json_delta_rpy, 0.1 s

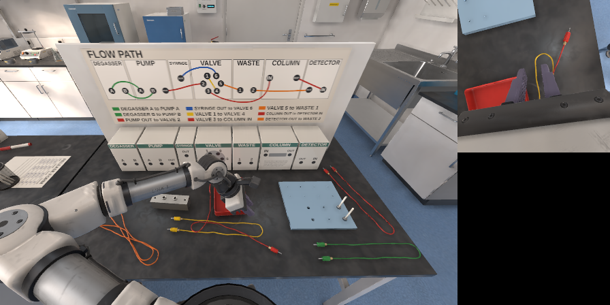R 597 -70 115, 1 -51 -86, -100 -2 0, 26. Base. Head 0 41. Camera 254 0 660, 75 0 -66, 0 -100 0

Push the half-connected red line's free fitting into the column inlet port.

{"arm": {"position": {"x": -10.6, "y": -7.8, "z": -2.6}, "rotation": {"roll": 0.2, "pitch": -0.1, "yaw": -4.0}}}
